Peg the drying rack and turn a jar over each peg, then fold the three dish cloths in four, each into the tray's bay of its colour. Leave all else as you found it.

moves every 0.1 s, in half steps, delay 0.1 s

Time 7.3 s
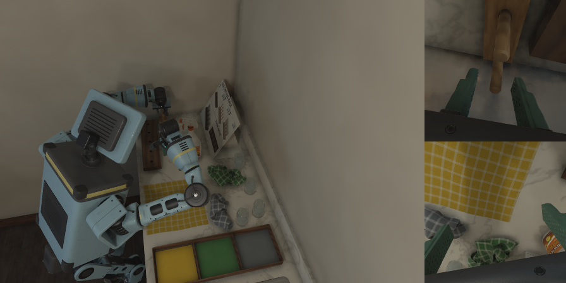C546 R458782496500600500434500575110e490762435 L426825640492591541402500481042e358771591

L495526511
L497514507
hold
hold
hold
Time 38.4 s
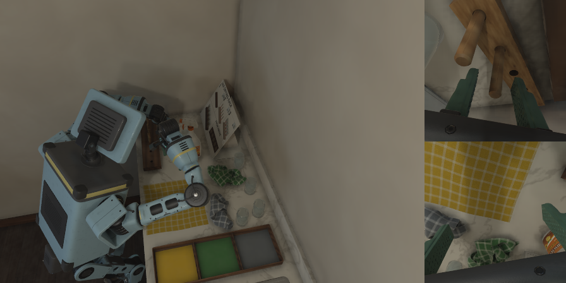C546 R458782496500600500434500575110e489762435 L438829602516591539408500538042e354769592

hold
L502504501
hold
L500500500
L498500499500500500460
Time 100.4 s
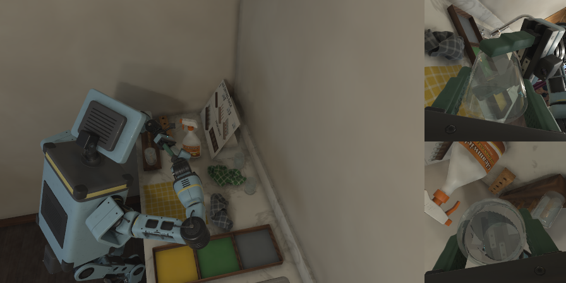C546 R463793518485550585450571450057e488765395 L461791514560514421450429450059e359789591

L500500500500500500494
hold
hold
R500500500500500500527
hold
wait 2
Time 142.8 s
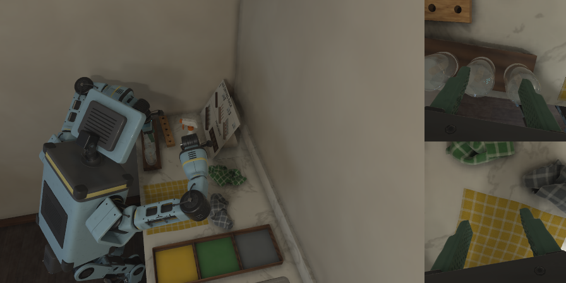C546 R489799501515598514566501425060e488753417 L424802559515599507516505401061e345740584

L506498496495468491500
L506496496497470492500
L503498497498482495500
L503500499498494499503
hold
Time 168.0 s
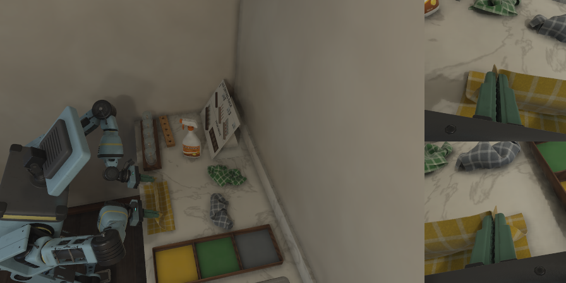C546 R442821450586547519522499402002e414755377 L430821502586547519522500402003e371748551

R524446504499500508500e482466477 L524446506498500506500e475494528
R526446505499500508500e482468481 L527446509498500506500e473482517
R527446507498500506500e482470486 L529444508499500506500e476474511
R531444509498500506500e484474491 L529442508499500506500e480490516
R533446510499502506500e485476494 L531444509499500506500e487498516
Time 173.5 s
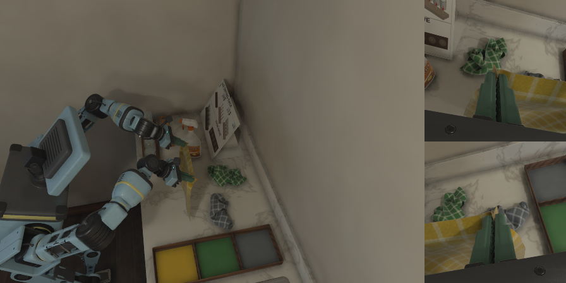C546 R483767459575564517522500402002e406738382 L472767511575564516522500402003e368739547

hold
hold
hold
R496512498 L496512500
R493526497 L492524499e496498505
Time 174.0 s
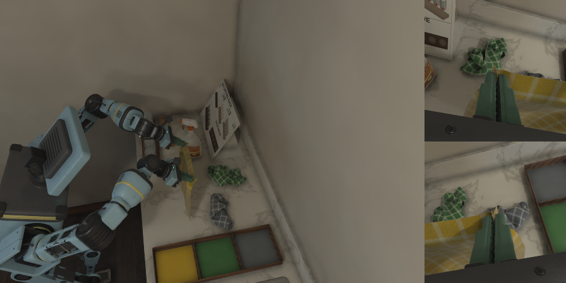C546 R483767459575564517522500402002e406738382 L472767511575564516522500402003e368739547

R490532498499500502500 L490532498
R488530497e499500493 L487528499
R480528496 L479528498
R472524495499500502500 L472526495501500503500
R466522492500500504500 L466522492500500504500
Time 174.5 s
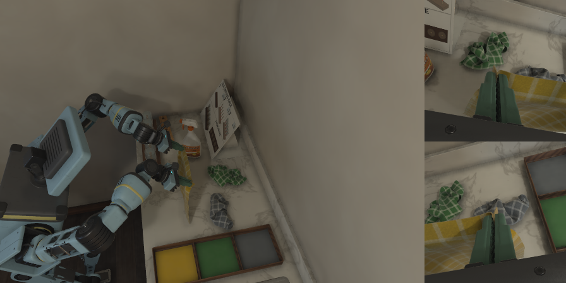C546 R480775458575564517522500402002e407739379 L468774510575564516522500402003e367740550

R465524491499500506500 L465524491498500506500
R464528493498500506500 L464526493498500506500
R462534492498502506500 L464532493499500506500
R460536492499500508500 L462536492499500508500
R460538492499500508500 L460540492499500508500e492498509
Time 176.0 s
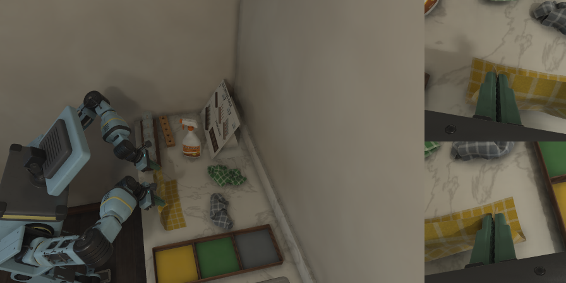C546 R449803451561578514522500402002e407742369 L437803503561578514522500402003e363743559

R463540491499502508500 L462538492499500506500
R466536492499500508500 L464534493499500508500
R479524493 L476522496
R493508497 L492508499
hold
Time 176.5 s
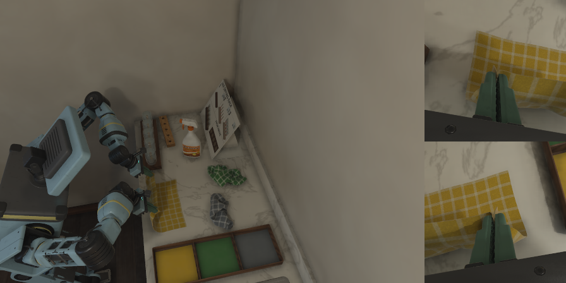C546 R440813449556582513522500402002e408744369 L428812501556582512522500402003e363745560

hold
hold
hold
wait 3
R515508504499502508500 L515508506499500508500
R530518511495502517500 L533518510497500518500
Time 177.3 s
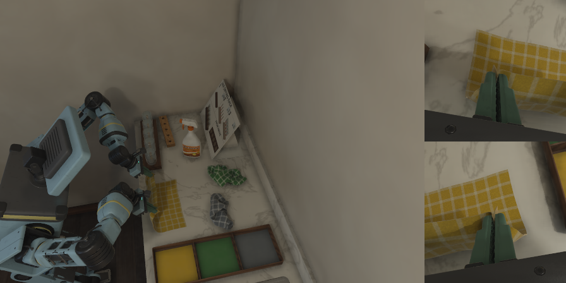C546 R440813449556582513522500402002e408744369 L428812501556582512522500402003e363745560

R538524512495500522500 L538524512495500522500
R540524513495500522500 L535524510496500520500
R535522510496500520500 L534520508496500520500
R530522511496500520500 L531520509496500520500
R530524511497500518500 L529524508495500517500
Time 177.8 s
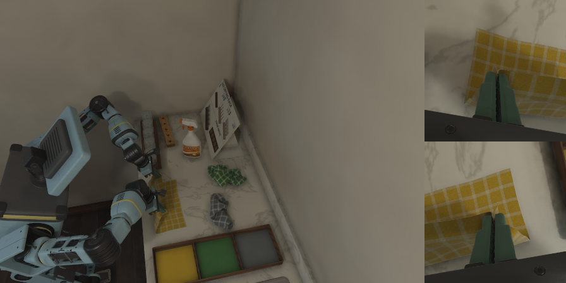C546 R449818452540591509521500402002e412750374 L437818504540591509522500402003e368750557

R531526509497500518500 L529526508495500517500
R529526508497500516500 L528526505497500518500
R527528507497500516500 L524526504497500516500
R525528507496500515500 L523528503496500514500
R524528506496500514500 L522530505496500514500
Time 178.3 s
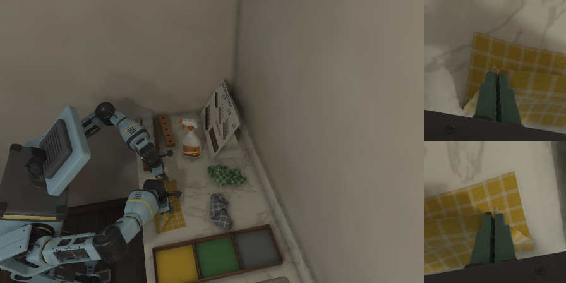C546 R457825455524597505521500402002e415758381 L444825506524597505522500402003e375757553

R522530505497500512500 L522530505496500514500
R523530503499500513500 L523530503496500514500
R523530503498500514500 L521530502496500514500
R522530505496500514500 L520532504498500514500
R519530506497500512500 L518530503497500512500
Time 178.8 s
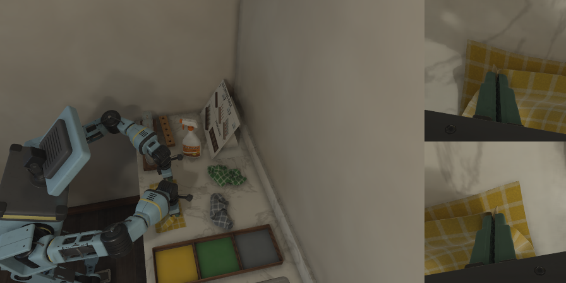C546 R463833456510599503521500402002e418767390 L450833507510599502522500402003e381765547

R517528505498500510500 L516528503498500510500
R512524503497500507500 L512522503499500506500
R508522501498500504500 L508520501500500504500
R504520500499500502500 L506520501498500504500
R502518501499500502500 L504518500
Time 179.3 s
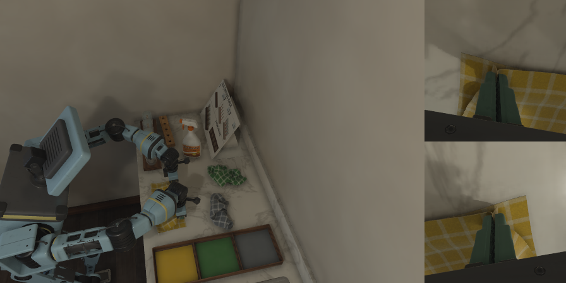C546 R467841457502600500521500402002e418774398 L454840508502600501522500402003e385772540

R502510501499500502500 L504510502
hold
hold
R500500500
R500500500502500501514 L500500500499500502514
R502502496502500501507 L498500504499500502507
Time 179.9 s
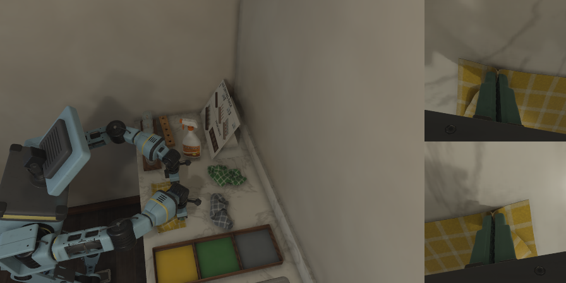C546 R468843457500600500522499402002e418776399 L455843508501600500522500402003e386774539

R503504493500500500513 L499502506500500500516
R503502493 L499502508
R501500492500500500509 L498500510500500500515
R502498490 L498500510
R504498491500500500510 L499500508500500500509
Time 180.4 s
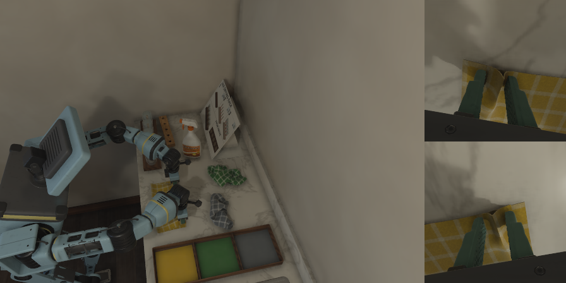C546 R468844455500600500522500402027e418776398 L455843510500600500522500402028e385774540

R503500493 L499500508
R503502493500500500509 L498500510500500500509
R501502492 L498502510
R499500491 L499502508
R501500494
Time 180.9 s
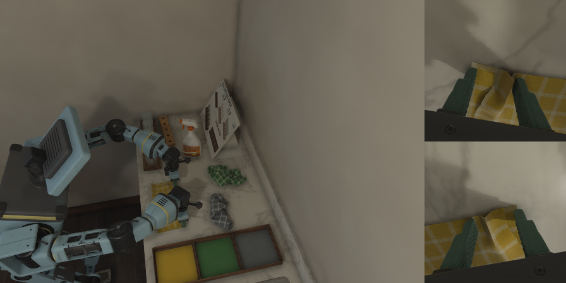C546 R469844453500600500522500402046e418776396 L454843512500600500522500402046e384774542

R502496496 L499496502
R500478500 L498478499e501484498
R500458500 L499460497e499474497
R500450500 L499452497e499474497
R500452500 L498452499e496472498
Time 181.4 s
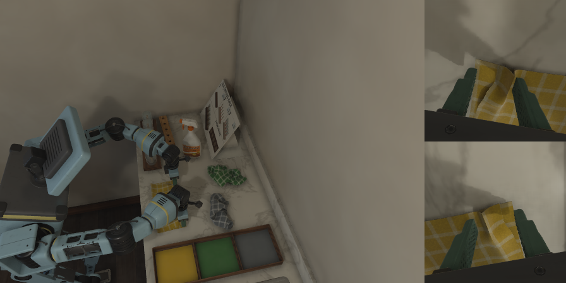C546 R469839452500600500522500402046e418773395 L454839512500600500522500402046e384771542

R502452501 L500450500e496474498
R500454500e498474506 L502454501
R500470500e495478502 L502472501
L500490500
hold
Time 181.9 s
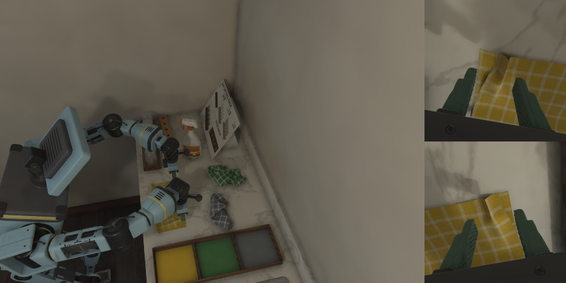C546 R469827452500600500522500402046e417767395 L454827512500600500522500402046e383765542

R500502500
R500502500500500500490 L500502500500500500489
R498516506 L501516492
R497532512500500500480 L504532486500500500478
R496540514 L505540483
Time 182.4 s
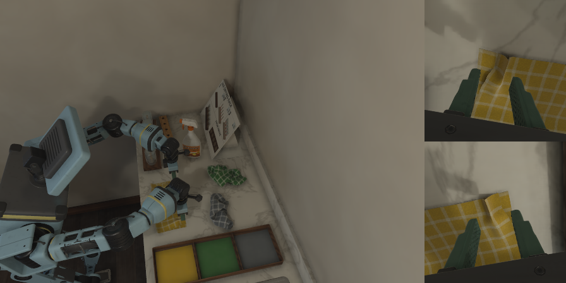C546 R469830453500600500522500402029e417769396 L454829511500600500522500402028e384767541

R496540514500500500497 L508536482500500500495
R498536510 L504534485
R499530506 L502530490
R498524504 L501524494
R499520502 L499520497
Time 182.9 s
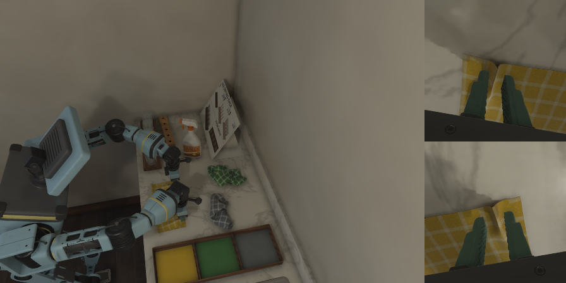C546 R468839456500600500522500402023e418773398 L455838508500600500522500402018e386771538

R500518500 L501520498
R500518500 L501518498
R501518498 L500518500
R501516498 L499516502
R502510501 L499510502
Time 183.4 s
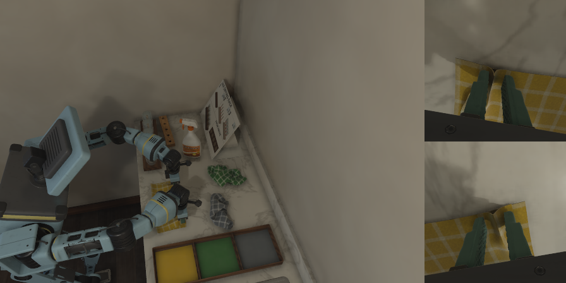C546 R468844456500600500522500402023e418776398 L455843507500600500522500402018e386774538

hold
hold
hold
R501500498500500500503 L499500502500500500506
R501500498500500500507 L499502506500500500512
R502500496 L499500508
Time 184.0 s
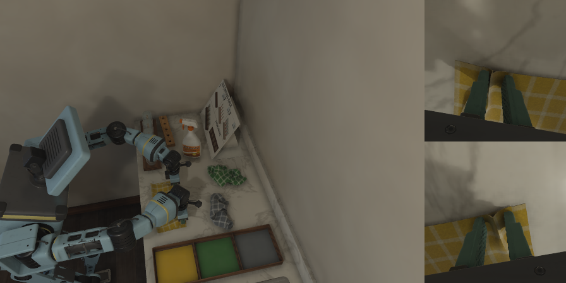C546 R468845456500600500522500402023e418776399 L455845507500600500522500402019e386775538

R502500496500500500503 L499500508500500500506
R500500496 L499500506
R500500496500500500503 L499502506500500500506
L499500508
R502500496500500500504 L499500508500500500506
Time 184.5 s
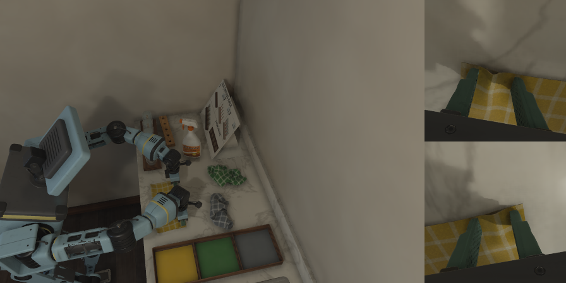C546 R468845455500600500522500402036e418776398 L455845509500600500522500402042e386775539

R502500496 L499500508
R500500496 L499500506
L498500504
hold
hold
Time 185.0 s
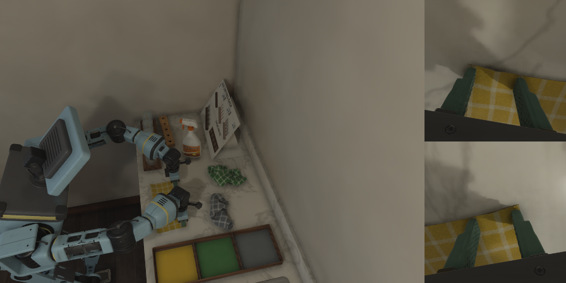C546 R468845454500600500522500402040e418776397 L454845511500600500522500402048e385774541

hold
hold
R500486500 L500484500
R500472500 L500470500
R496464498 L500462500
R488468497499500502505 L497462501
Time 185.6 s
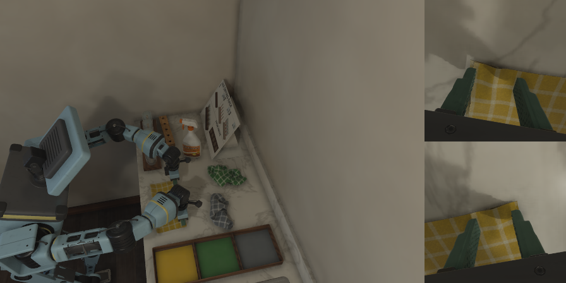C546 R468841454500600500522500402040e418774396 L454840511500600500522500402048e385773541

R474478495 L494456504
R459492493500500500500 L489454506
R452500490 L483452510
R452504490 L477452514
R461512494 L475448518
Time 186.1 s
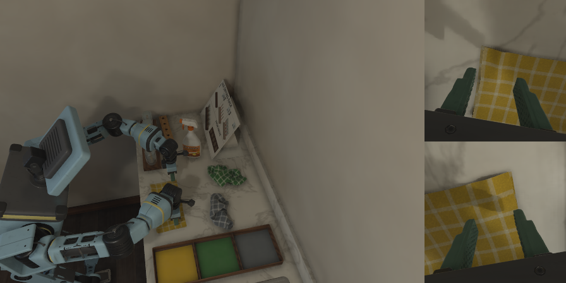C546 R459837452500600500522500402045e418769389 L451828513500600500522500402048e382766544

R473522497 L475446518
R486528496 L478448517
R496528498 L479454513
R500522500 L489472506
R499514502 L497490503
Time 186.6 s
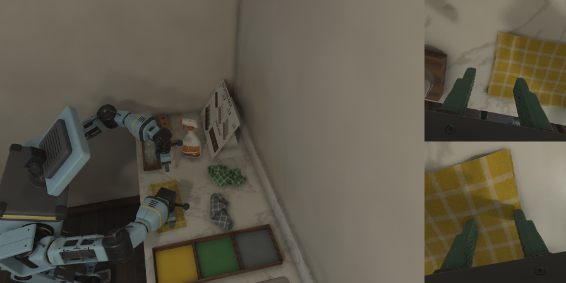C546 R454843451500600500521500402045e418770385 L445815517500600500522500402048e376758551

R500512500e500498504
R500510500 Le499494497
R500506500
hold
hold
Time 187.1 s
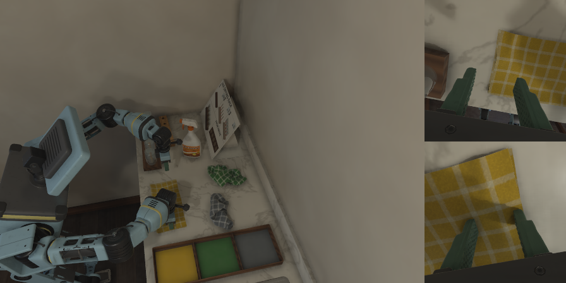C546 R454845451500600500521500402045e418770386 L445814517500600500522500402048e376757551

hold
R499506502500500500495
R498506504500500500490
R500506504
R499506506502500501493
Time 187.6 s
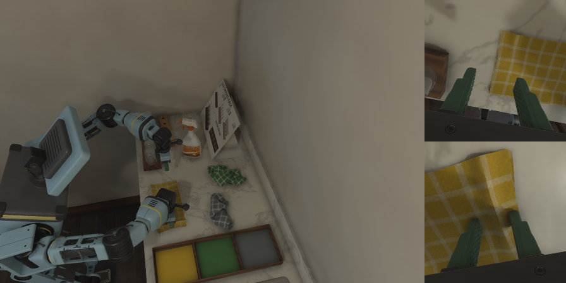C546 R454845452500600499521499402035e418770386 L445814517500600500522500402048e376757551

R499506506
R499506506500500500494
R498506506
R497504507500500500495
R497506507
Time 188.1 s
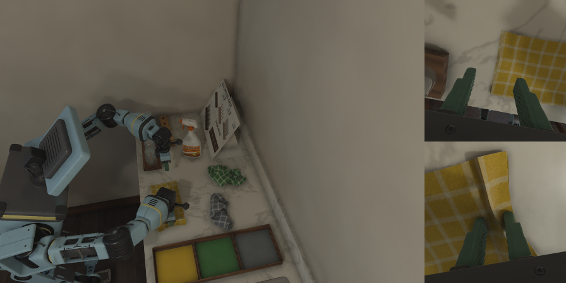C546 R454845453501600499521499402018e418770388 L445814517500600500522500402048e376757551

R497506507502500501494
R497506507
R497506507499500502495
R499506506
R499506506500500500495
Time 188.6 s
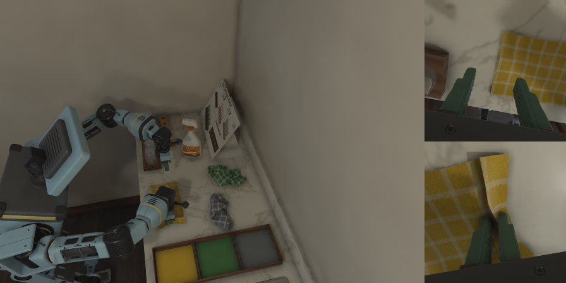C546 R453845455500600499521499402009e418770389 L445814517500600500522500402048e376757551

R499506506502500501495
R498508506
hold
hold
hold
R498488506
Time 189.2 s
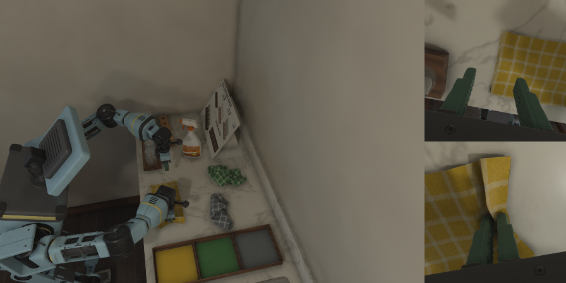C546 R453845456500600500521500402007e418771390 L445814517500600500522500402048e376757551

R497470507
R499458508
R499454508
R499456508
R497456507500500500490
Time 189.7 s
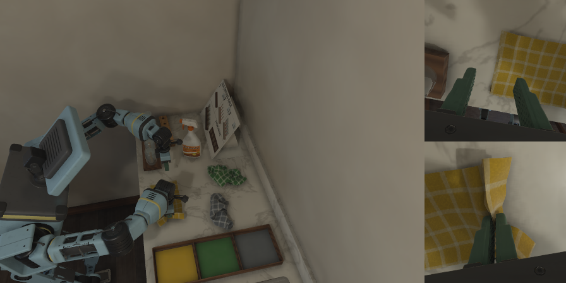C546 R453835458500600500521500402004e418767390 L445814517500600500522500402048e376757551

R497456507
R499452506
R498448506
R497446503
R499442502
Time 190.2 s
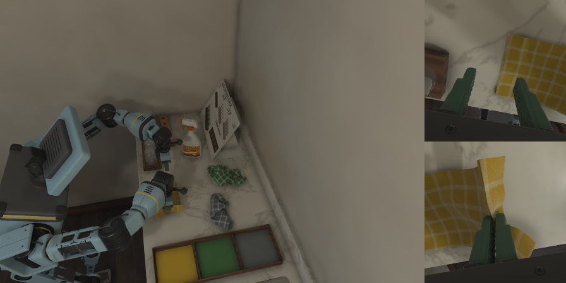C546 R452822459500600500521500402004e416761391 L445814517500600500522500402048e376757551

R501438503
R501436503
R500434500
R501432498
R500432496
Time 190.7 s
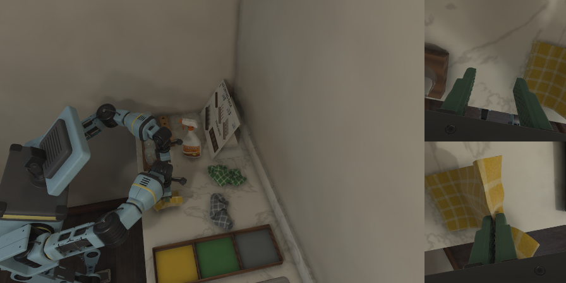C546 R452805460500600500521500402004e414754393 L445814517500600500522500402048e376757551

R499434497
R501432498
R502434496
R501434492
R504442480
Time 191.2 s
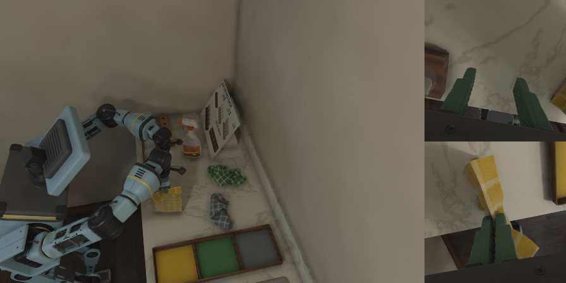C546 R452786459500600500521500402004e411746395 L445814517500600500522500402048e376757551

R507448468e487474490
R507456459
R508460456
R509464454
R510466452
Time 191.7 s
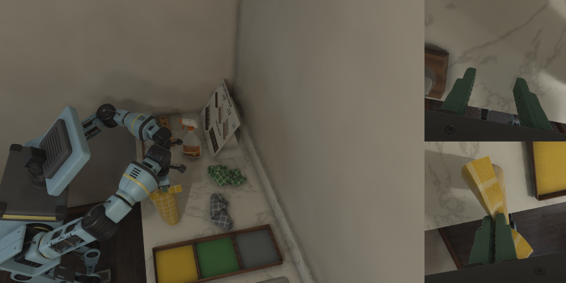C546 R454773449500600500521500402004e408740392 L445814517500600500522500402048e376757551

R509470447
R513476440
R514484432
R515492428
R516496426
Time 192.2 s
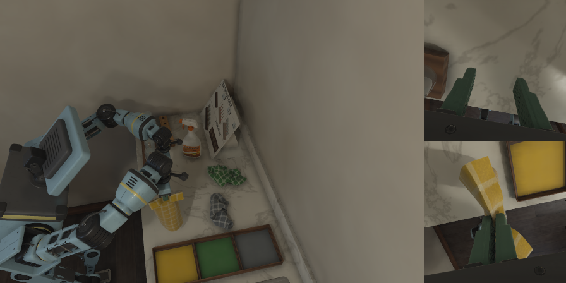C546 R457767433500600500521500402004e407738382 L445814517500600500522500402048e376757551

R516498426
R517500425
R517502425
R517502425
R515502424e490502461
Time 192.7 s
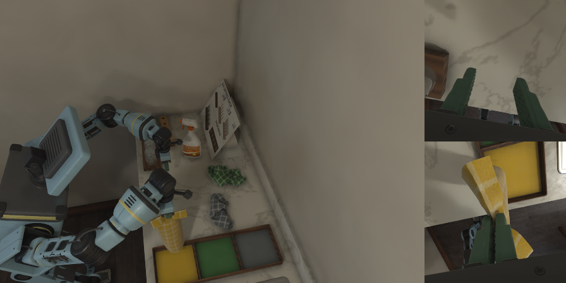C546 R462766412500600500522500402004e406740369 L445814517500600500522500402048e376757551

R515500424
R514500426
R514498432498500499500
R514500441
R511500455
